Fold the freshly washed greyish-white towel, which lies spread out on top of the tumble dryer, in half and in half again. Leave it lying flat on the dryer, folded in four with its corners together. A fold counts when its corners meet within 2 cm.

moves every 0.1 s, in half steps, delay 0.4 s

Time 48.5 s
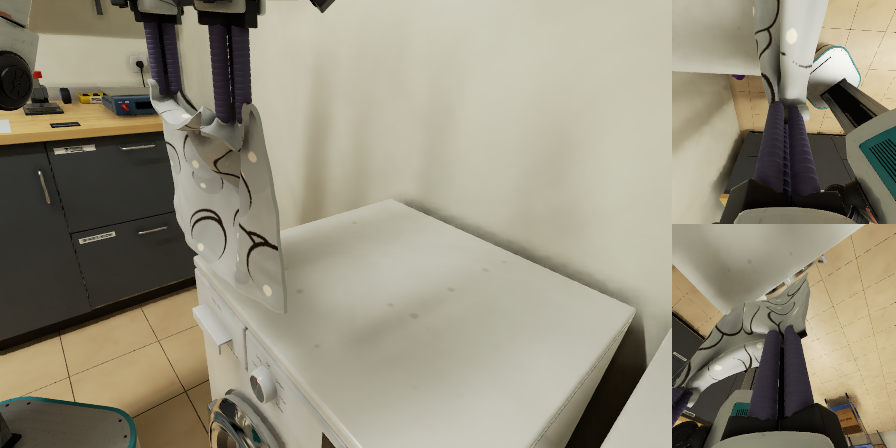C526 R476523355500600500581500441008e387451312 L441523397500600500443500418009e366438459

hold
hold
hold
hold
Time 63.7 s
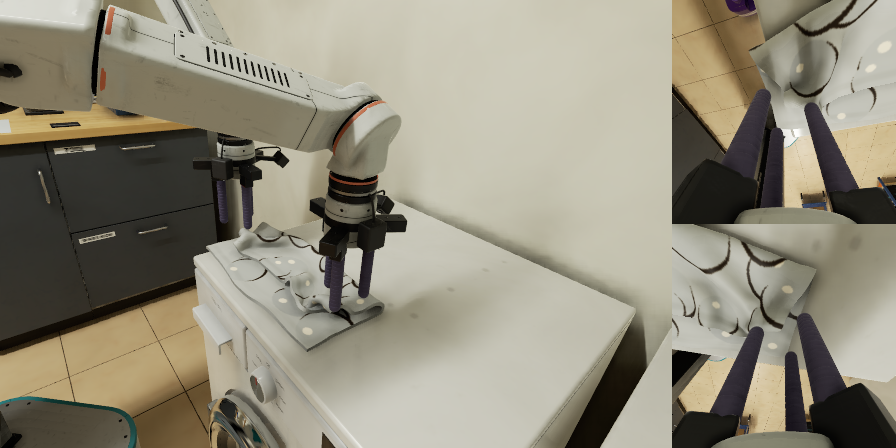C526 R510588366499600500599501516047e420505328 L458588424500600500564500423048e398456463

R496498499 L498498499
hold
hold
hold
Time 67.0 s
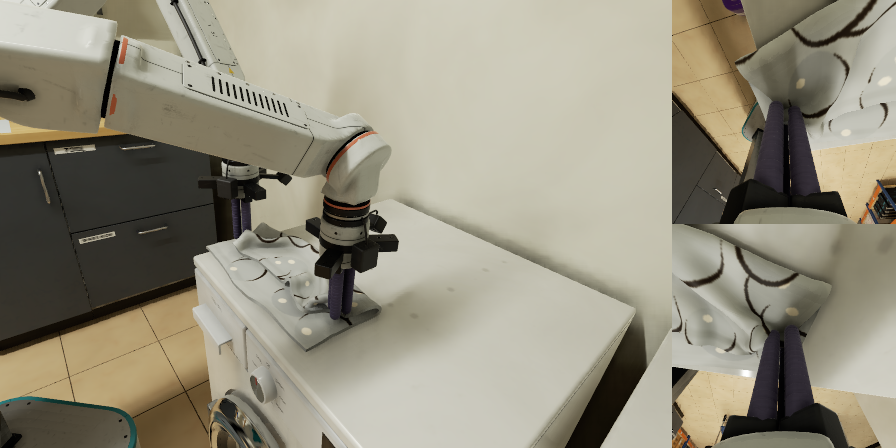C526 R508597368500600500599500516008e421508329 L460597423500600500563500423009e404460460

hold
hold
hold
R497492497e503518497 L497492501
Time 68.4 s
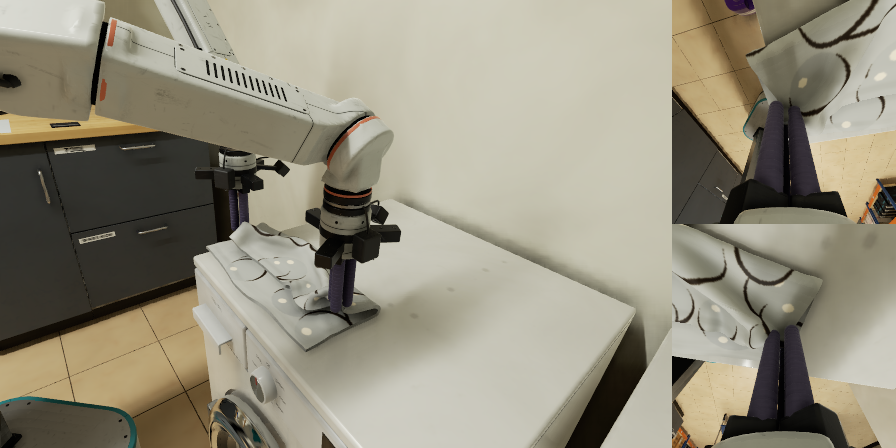C526 R508592366500600500599500516008e420504326 L458592425500600500563500423009e399458463

R489492479 L479490499
R486494480 L480494497
R485496482 L481494495
R487498482 L481498495
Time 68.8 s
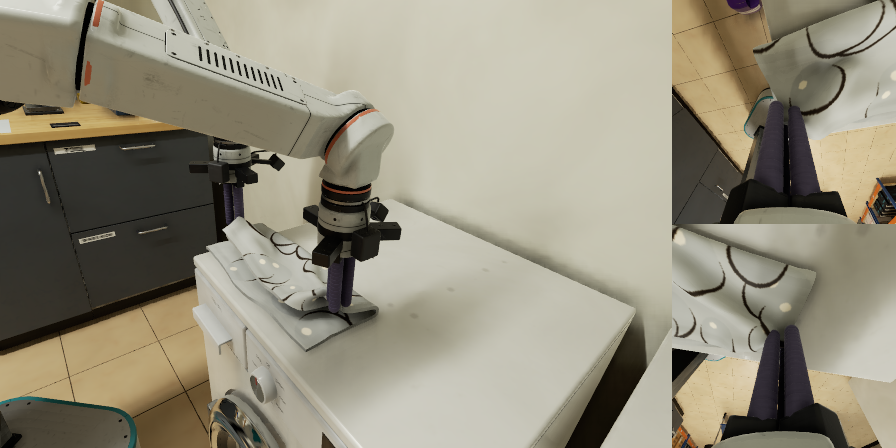C526 R507590362500600500599500516008e420500323 L455590425500600500563500423009e397455464

R487502484 L483500494
R487504489 L486502493
R487502489 L488502493
R489502489 L490504492
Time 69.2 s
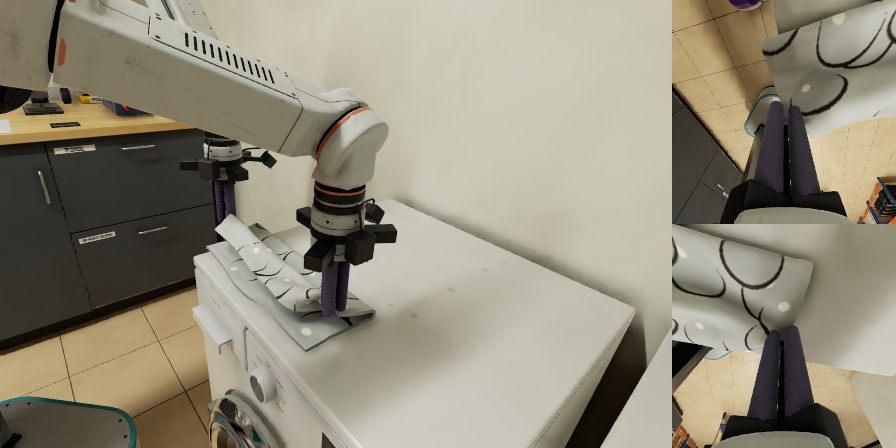C526 R505589359500600500599500517008e419496319 L451589424500600500563500423009e395454463

R490502492 L490504492
hold
hold
R496498499
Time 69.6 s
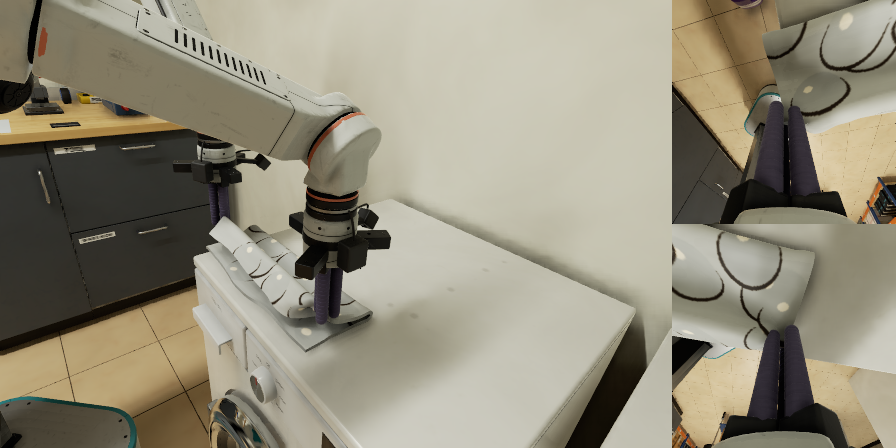C526 R503590356500600500599500516008e418494317 L448590423500600500563500423009e395453462

hold
hold
hold
hold
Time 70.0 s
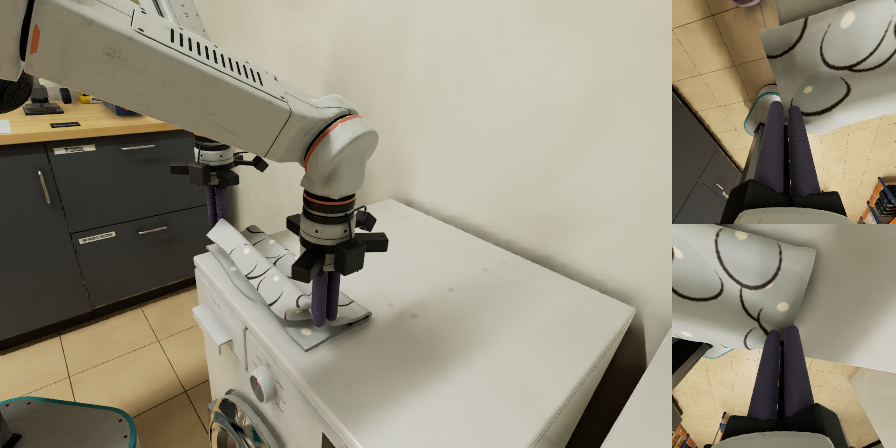C526 R502591356500600500599500517008e418493316 L448591423500600500563500423009e395453461

R491496495 L493498495
R487496489 L486496491e503502499
R484494486 L481496487
R480494484 L480496484
R477494481 L479496482
R477494481 L477496481
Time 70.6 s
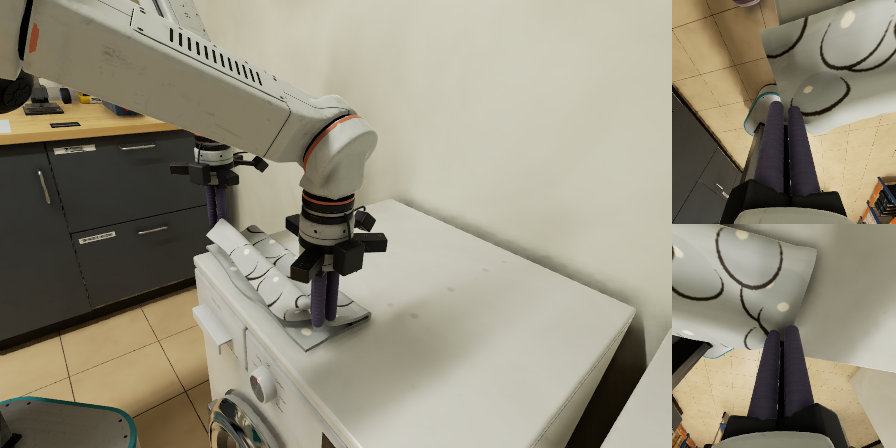C526 R501591356500600500599500517008e417492315 L447591422500600500563500423009e394453461

R475496480 L475498480
R473498479 L472498479
R472498477 L472498477
R470498476 L470498476e501498485
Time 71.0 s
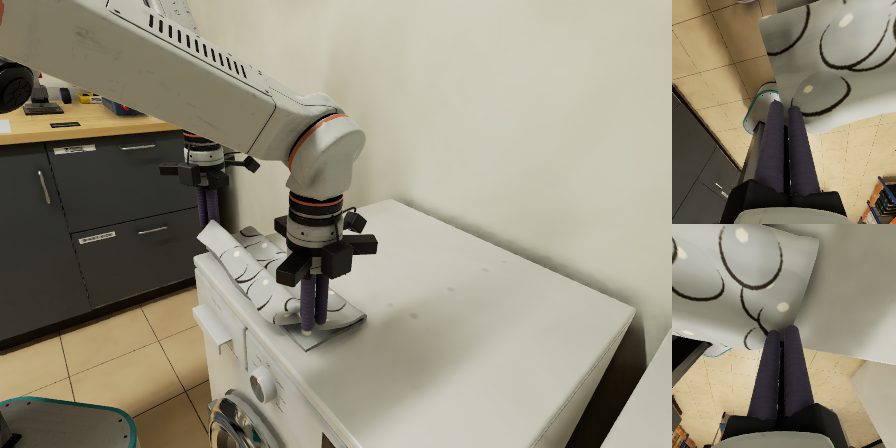C526 R497590352500600500599500516008e415487311 L443590419500600500563500423009e393451458

R469500476 L469500476
R469502476 L470502478
R472504479 L473504481
R477506483 L477506481
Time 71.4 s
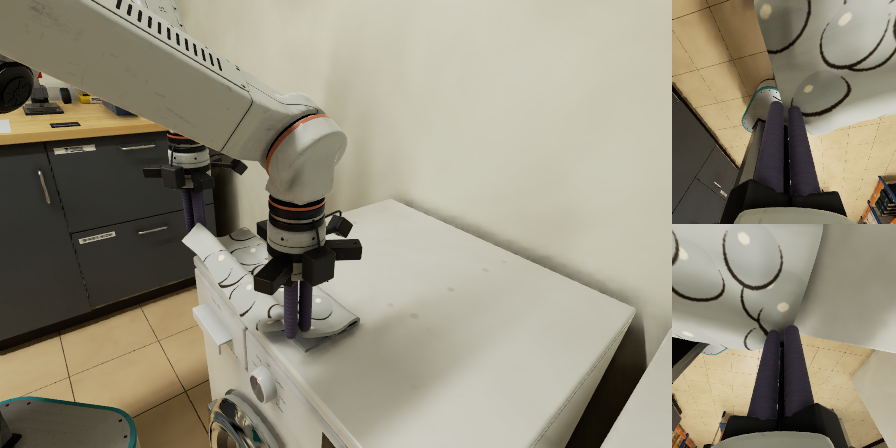C526 R492590348500600500599500516008e413482306 L438590414500600500563500423009e392449454

R485508488 L481510487
R490512492 L488514491
R491518495 L493518495
R493522495 L495520496
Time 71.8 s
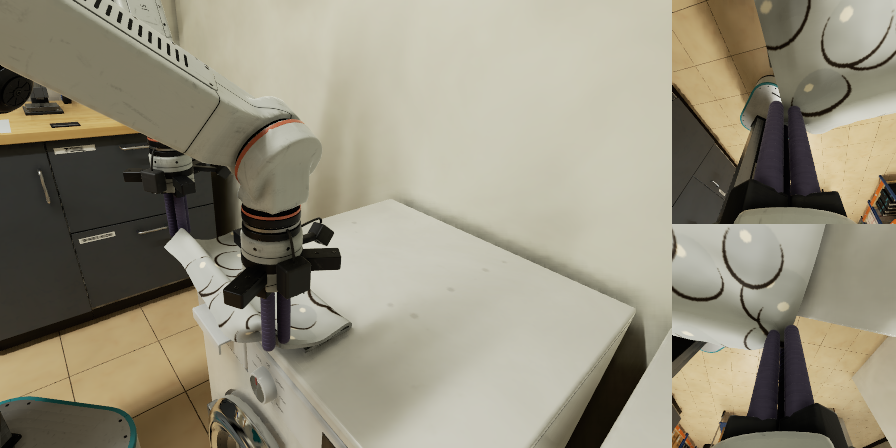C526 R486591343500600500599500516008e410478302 L432591409500600500563500423009e391447449

R495522496 L494520498e521514489
R496518499 L496518499
L498510499
R496500499
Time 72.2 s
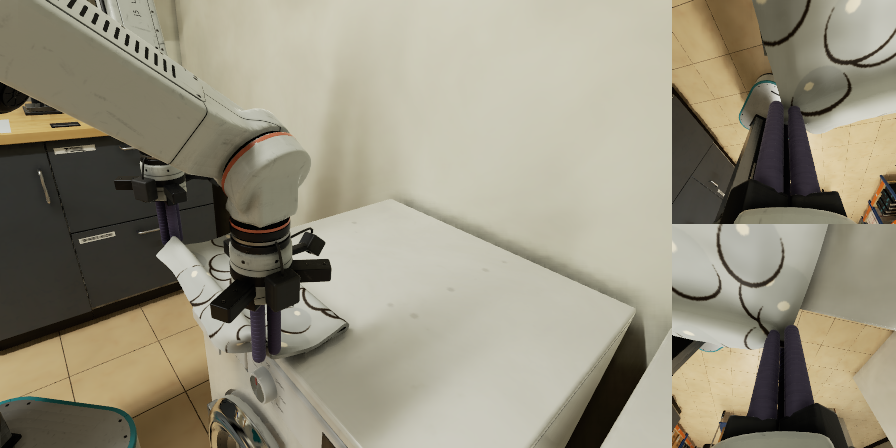C526 R484595341500600500599500516008e410479301 L430595408500600500563500423009e394448445

R496498499
hold
hold
hold
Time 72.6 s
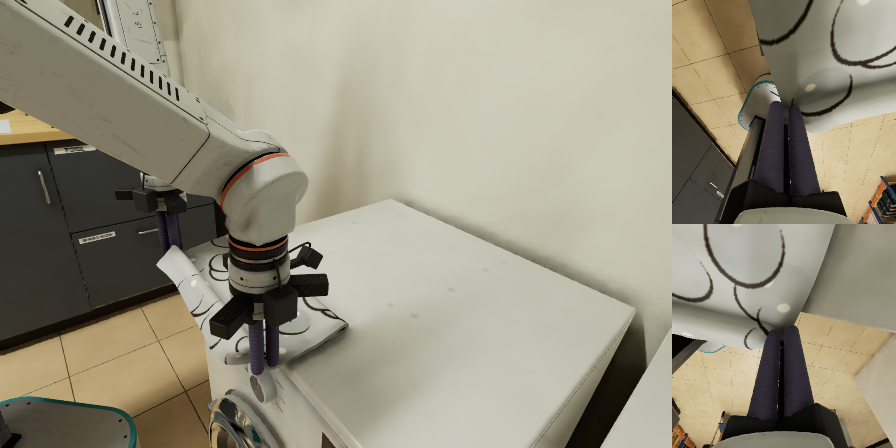C526 R484598341500600500599500517008e411480301 L429598407500600500563500423009e396449444

R499498502
R499498502
hold
hold
hold
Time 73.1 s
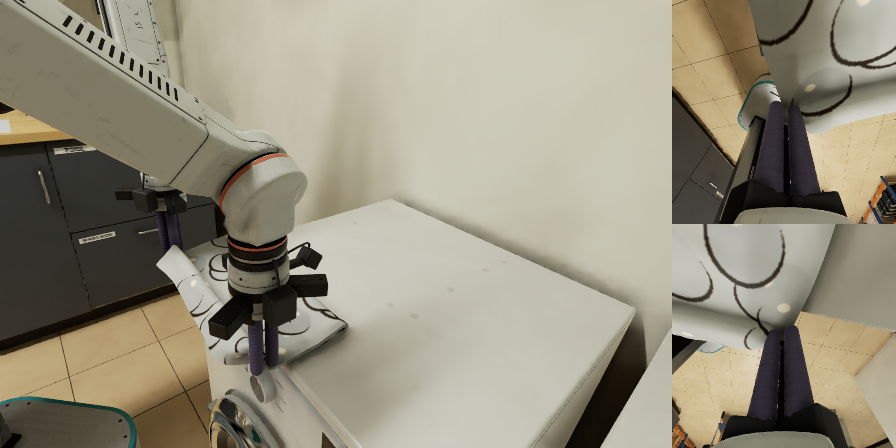C526 R484598341500600500599500516008e411480301 L429598407500600500563500423009e396449444

R504498506 L504498506
R511498511 L511498511
R512498513 L512498513
R512498513 L514498514
R514496514 L514498514
R514496514 L512498513
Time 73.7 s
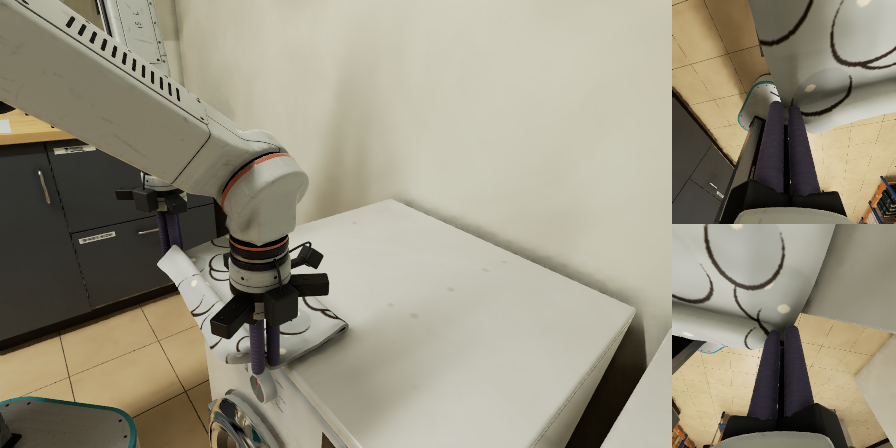C526 R485598342500600500599500516008e412481303 L430598408500600500563500423009e396450445

R515498512 L515496512
R515498512 L517496513
R517494513 L516494514
R517492513 L514492514503500499500
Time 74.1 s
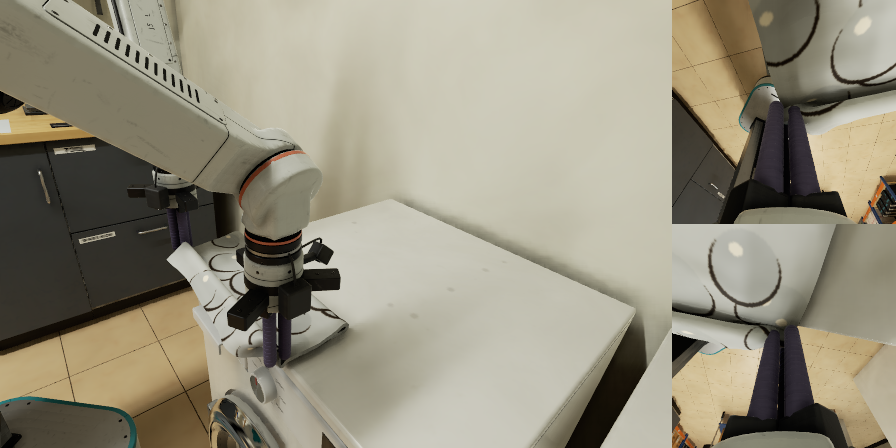C526 R488598345499600500599500516008e414484305 L434598411500600500563500423009e397451448

R512484513501500498500 L513482511e498502516
R509472510501500496500 L511470511
R510458508 L509460510501500498500
R509452510503500499500 L507454509503500497500
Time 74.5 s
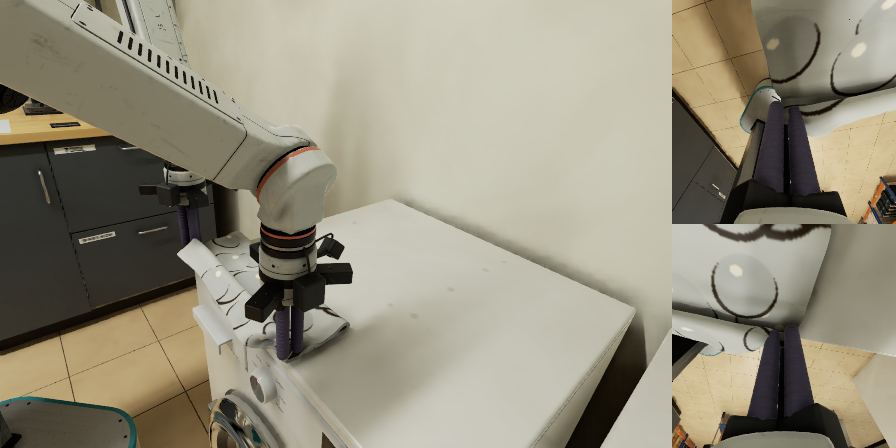C526 R492597348499600500599501516008e415487308 L438597414500600500563500423009e397451451

R511450511503500499500 L510452508
R512452509e500500500 L512452509e478494524
R514456509503500499500 L515456512501500498500
R515460512503500497500 L514460514503500497500
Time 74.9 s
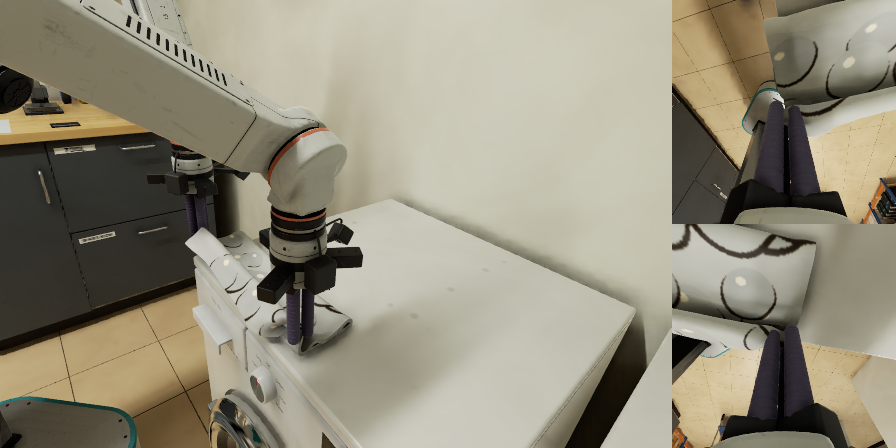C526 R495591351501600501599499516008e414484309 L440591417502600501563500423009e391449456

R516462514504500495500 L516462514504500495500
R518462515504500495500 L518462515504500495500e488496510
R520462516504500495500 L521462518504500495500
R523462519504500495500 L525464520506500496500
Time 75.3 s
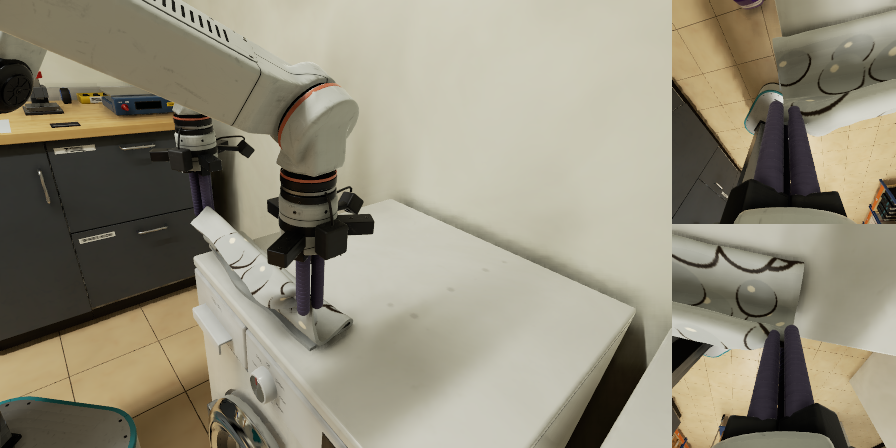C526 R498581353502600503599497516008e413483310 L444581419503600503563500423009e385446460

R524466522504500495500 L525466520506500496500
R525470520502500494500 L525470520504500495500
R525476520504500495500 L525476520504500495500
R524482522505500493500 L526482522504500495500
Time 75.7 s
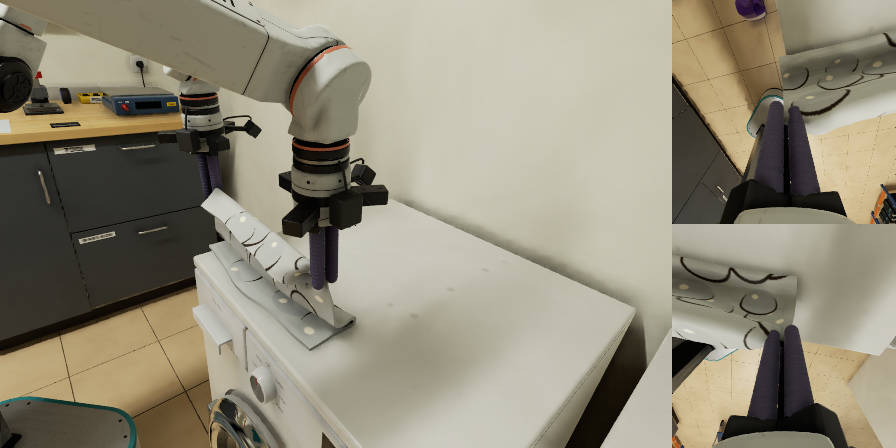C526 R503573357506600506598494516008e414483312 L449573423507600505563500423009e381445461

R526492522505500491500 L526490522507500494500e511504500
R528498523508500490500 L526498522508500490500
R530502524508500490500 L530504524509500488500
R530506524509500488500 L530506524509500488500
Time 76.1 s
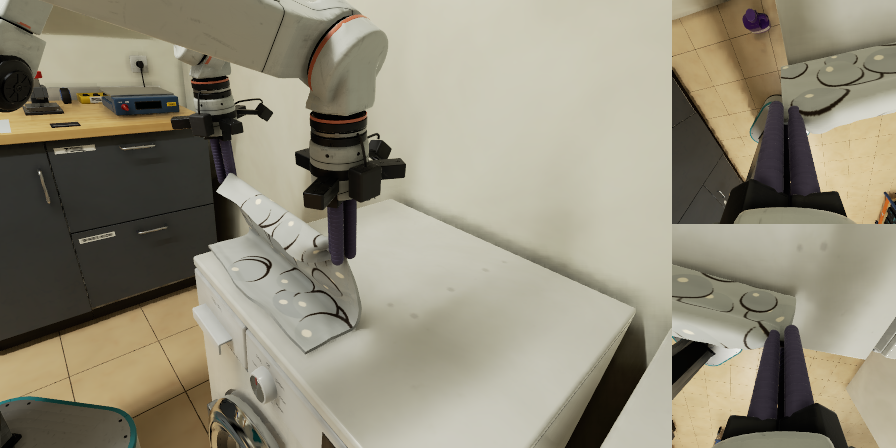C526 R509567362509599508598490516008e415486317 L455567428510599508563500423009e380444462

R530510524509500488500 L530508524509500488500
R528510521509500488500 L528510523509500488500
R524512522509500488500 L526512522510500491500
R523512519509500488500 L525512520508500490500
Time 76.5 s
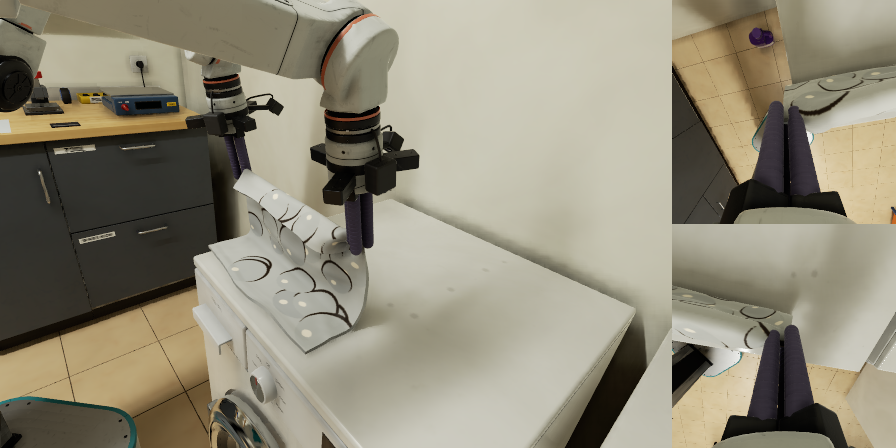C526 R516567368515598513597483515008e417490320 L461567434516598514563500423009e381444459

R521516518508500490500 L523516519508500490500
R521518518507500492500 L521518518507502492500e526510482
R520522516507502492500 L520520516505500491500
R518526515505500491500 L518524515505500491500
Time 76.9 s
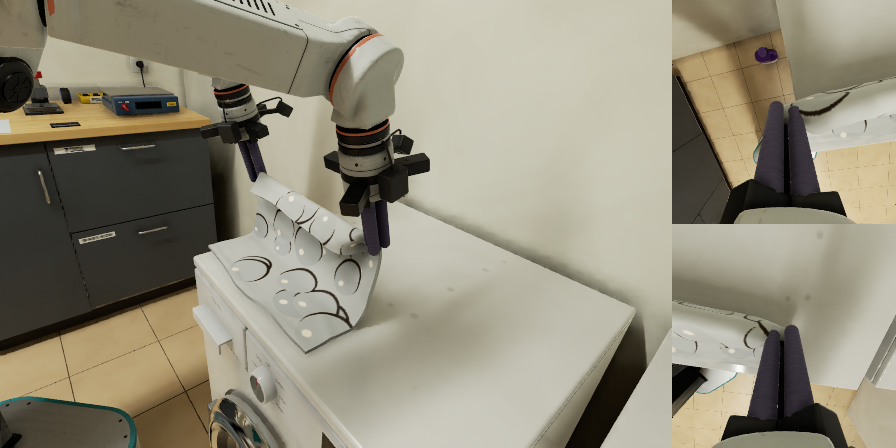C526 R523570373523595519596474514008e418495321 L468570439523595520564501423009e384444453

R516526514505500491500 L516526514507500492500
R514524514507500492500 L513526511507500492500
R507514505 L507514505
L500502500
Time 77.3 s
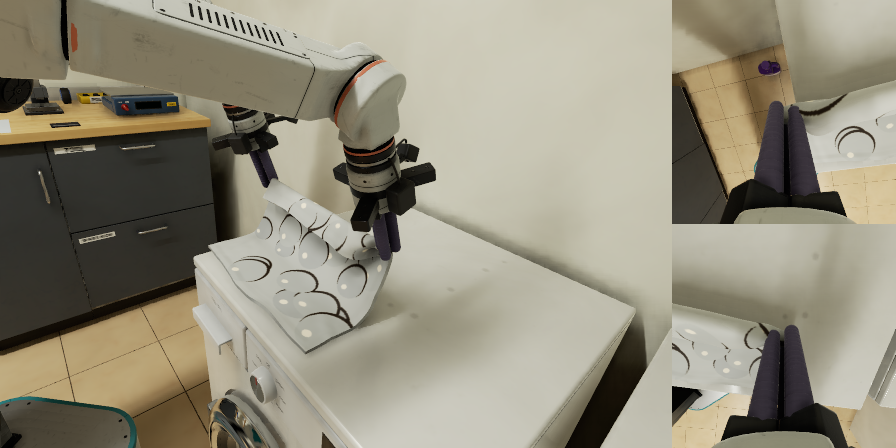C526 R528575377528593524594468512008e420501324 L473575444529593524564500423009e389446448

R496496499
hold
hold
hold
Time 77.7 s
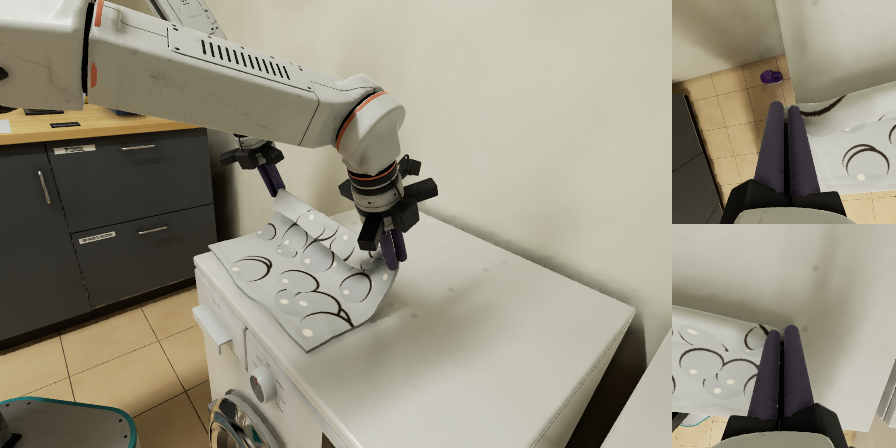C526 R531580380532591527593464512008e421504324 L476580446533590528563501423009e392447441

hold
R493496495
hold
R495496496
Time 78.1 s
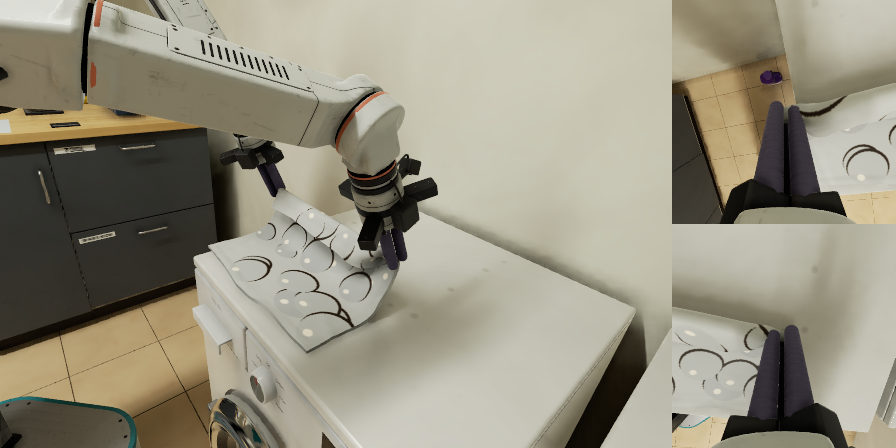C526 R531580380532591527593464512008e421504324 L476580446533590528563501423009e392447441

hold
L498498499
hold
R493498495 L495498496497500501500
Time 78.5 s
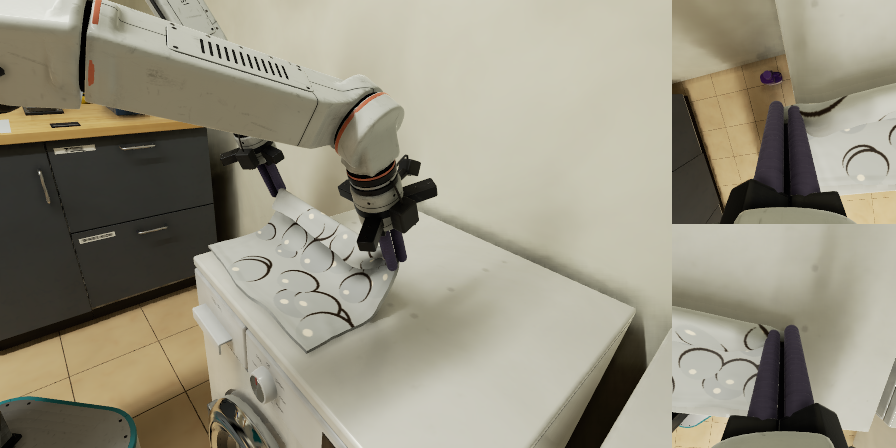C526 R530580380532591527593464512008e421503324 L476580446533590528563501423009e392447441

R488498491497500503500 L490498492497500503500
R483498487496500505500 L485498490496500505500
R478500485493500506500 L481498487495500507500
R477500481493500508500 L481500482493500508500
R475500480492500510500 L479502482492500510500
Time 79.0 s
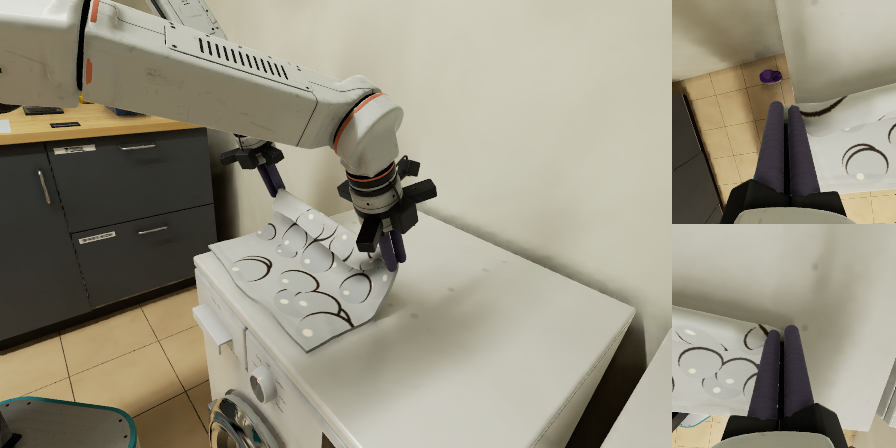C526 R530580379531591526593465512008e420503323 L475580445532591526563500423009e392447443

R473500479491500512500 L475502482491500512500
R470502478491500512500 L473502479491500512500e505514543
R469504476491500512500 L472504477491500512500
R469504476489500511500 L470504476489500511500
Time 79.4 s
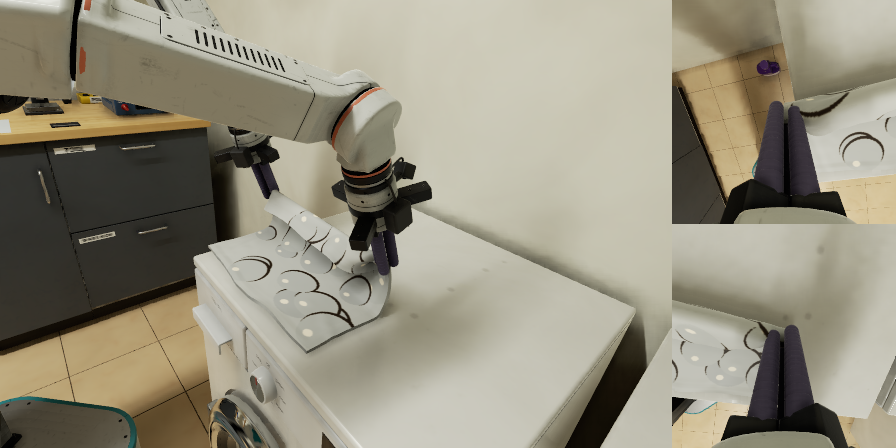C526 R525581375526594522595471514008e420501323 L471581442526594522563500423009e392447449

R469506476489500511500 L469506476489500511500
R467508475491500512500 L469508476491500512500
R469510476491500512500 L471510474491500512500
R471510474491500512500 L470510476491500512500
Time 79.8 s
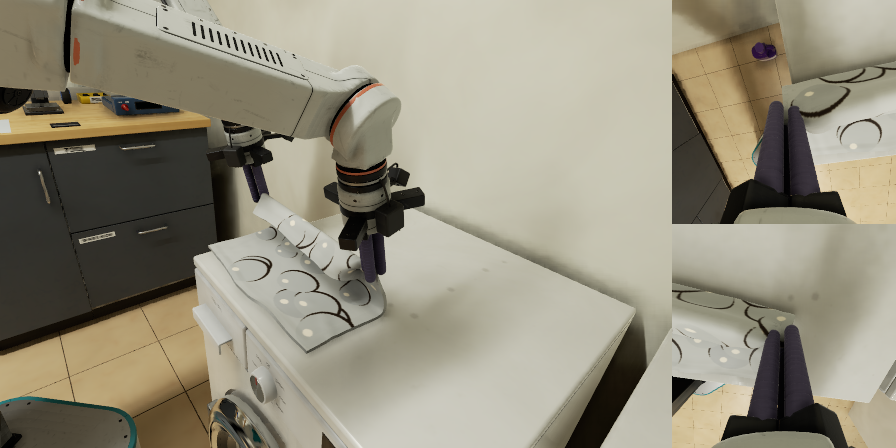C526 R520582371517597515597480515008e420499322 L466582437518597515563500423009e391449457

R472514477491500512500 L472514479492500510500
R473516479492500510500 L475516480493500508500
R475518482493500508500 L477518481493500508500e520522520
R477518483493500506500 L478518483493500508500
